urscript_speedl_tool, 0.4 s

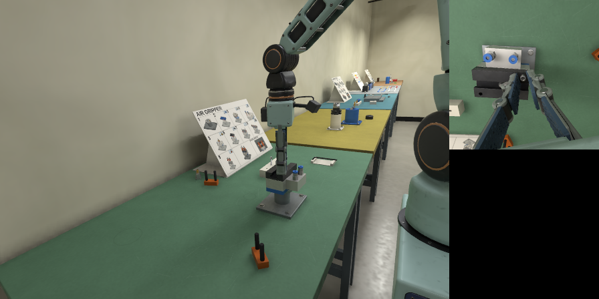R 139 255 627, 0 100 1, -32 1 -95, 17. Base. Camera 400, -2 30 95, 100 8 0

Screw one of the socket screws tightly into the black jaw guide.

speedl(in_tool([0.000, -0.002, 0.000, -0.02, 0.00, -2.08]), a=5)
rq_move(222)
set_base([0.000, 0.000, 0.000])
